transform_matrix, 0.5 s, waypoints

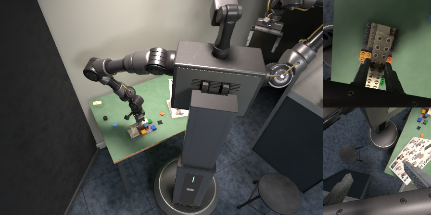R 266 -216 1426, -21 6 -98, 30 95 0, 110. L 123 403 839, 0 0 -100, 77 63 0, 31. Base. Camera -716 118 2022, 64 10 -76, 16 -99 1
right matrix: -0.932 0.298 -0.208 0.266 0.291 0.954 0.064 -0.216 0.217 -0.001 -0.976 1.426; gripper: 0.110
left matrix: -0.633 0.775 0.001 0.123 0.775 0.633 0.001 0.403 0.000 0.002 -1.000 0.839; gripper: 0.031
base: 0.000 0.000 0.000

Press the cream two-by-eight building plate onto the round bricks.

right matrix: -0.932 0.298 -0.208 0.266 0.291 0.954 0.064 -0.217 0.217 -0.001 -0.976 1.426
left matrix: -0.637 0.771 0.004 0.122 0.771 0.637 0.001 0.401 -0.002 0.004 -1.000 0.838; gripper: 0.000
